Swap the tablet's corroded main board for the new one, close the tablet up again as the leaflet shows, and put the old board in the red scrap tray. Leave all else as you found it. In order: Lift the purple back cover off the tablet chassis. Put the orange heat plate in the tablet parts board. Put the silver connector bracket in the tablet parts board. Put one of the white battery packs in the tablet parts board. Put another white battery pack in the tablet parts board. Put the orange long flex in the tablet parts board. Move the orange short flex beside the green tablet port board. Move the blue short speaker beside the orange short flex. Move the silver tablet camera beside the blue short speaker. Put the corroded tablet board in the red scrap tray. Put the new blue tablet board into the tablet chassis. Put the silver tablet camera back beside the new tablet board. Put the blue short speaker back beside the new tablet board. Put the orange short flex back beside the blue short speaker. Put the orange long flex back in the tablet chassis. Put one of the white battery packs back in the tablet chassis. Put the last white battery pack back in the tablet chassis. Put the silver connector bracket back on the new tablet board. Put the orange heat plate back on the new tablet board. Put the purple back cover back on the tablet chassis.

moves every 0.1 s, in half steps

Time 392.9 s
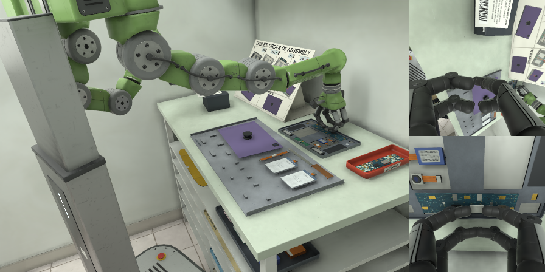C527 R603632501507600502461500592015t519485632i518516632m482505629r482495629e529563467 L472590561549587499586452518000t500500647i518489608m482489608r482511609e404588521

Ri502477485
Ri502477485
Ri502476485
Ri502476485
Ri503476485
Ri503477484
Ri503477484
Ri503477484
Ri503476484
R497498497i503476484
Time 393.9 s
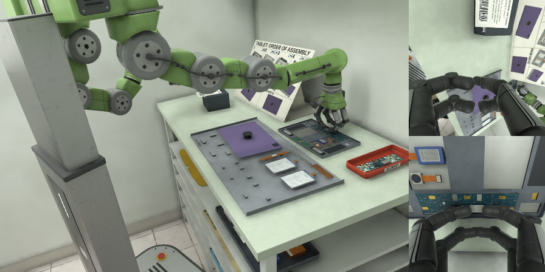C527 R603632501506600503461500592015t519485632i518516632m482505629r482495629e530561467 L472590561549587499586452518000t500500647i518489608m482489608r482511609e404588521

R499498498i503476484
Ri503476484
Ri503476484
Ri503476484
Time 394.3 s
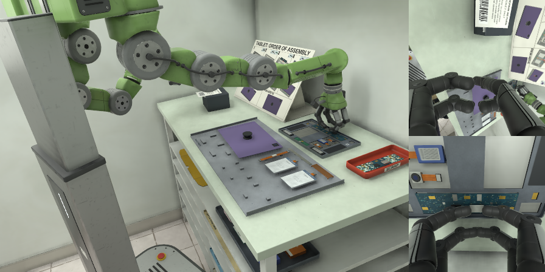C527 R604632501506600503461500592015t519485632i518516632m482505629r482495629e530560467 L472590561549587499586452518000t500500647i518489608m482489608r482511609e404588521

R496498499499500498500i503476484
R496500499i503476484
Ri503476484
Rt500515489i503476484
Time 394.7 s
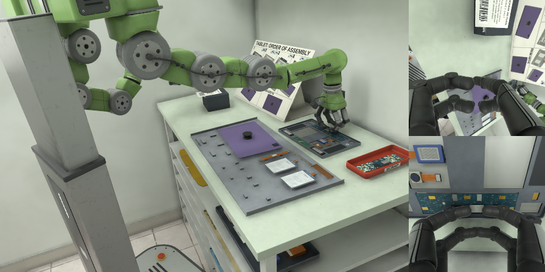C527 R604633501507600502461500592015t519485632i518516632m482505629r482495629e530561467 L472589561549587499586452518000t500500647i518489608m482489608r482511609e404588521

Ri503476484
R495500498i503476484
Ri503476484
Ri503476484
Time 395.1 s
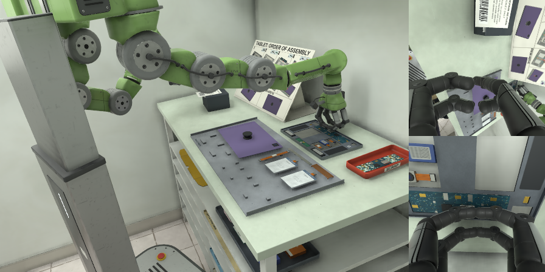C527 R604633501506600502461500592000t519493626i518504626m482505629r482495629e530561467 L472590561549587499586452518000t500500647i518489608m482489608r482511609e404588521

Rt500507497i500488493m500481487r500519487
Rm500481488
Rt500497505i500503505m500499502r500501502
Rt500501504i500500504
hold
Ri500500501m500498498r500502498
Rt500505496i500491494m500489493r500511493
Rt500509493i500484489m500482488r500518488
R496496499t500512491i500480485m500478484r500521484
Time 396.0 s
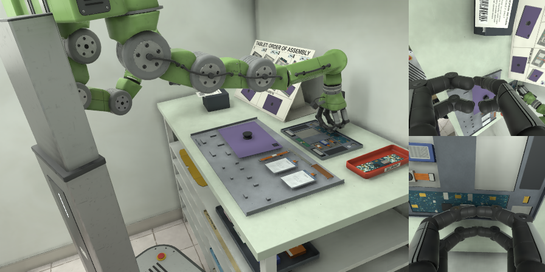C527 R604633501506600502461500592000t519494630i518505630m482506631r482495631e530561467 L472590561549587499586452518000t500500647i518489608m482489608r482511609e404588521

R496494499
R496492495
R500492489m500480485
R501494485
